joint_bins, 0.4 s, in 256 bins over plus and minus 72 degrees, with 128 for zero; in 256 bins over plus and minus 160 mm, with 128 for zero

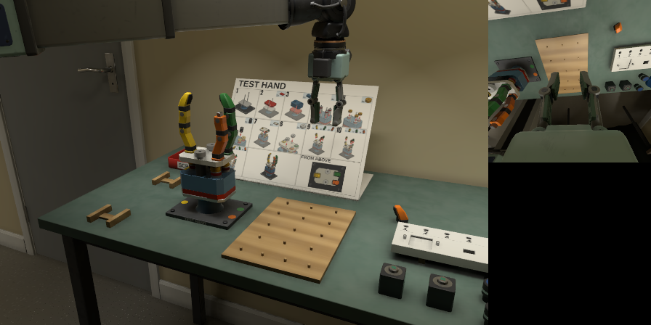R joints 44 92 196 196 0 -92 -41, 662 -592 238, 0 1 -100, -5 -100 -1, 36. Torso joints 706. Base. Camera -176 -850 456, 82 45 -35, 47 -88 -2

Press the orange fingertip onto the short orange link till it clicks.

131 120 153 153 128 136 166 96 128 128 128 128
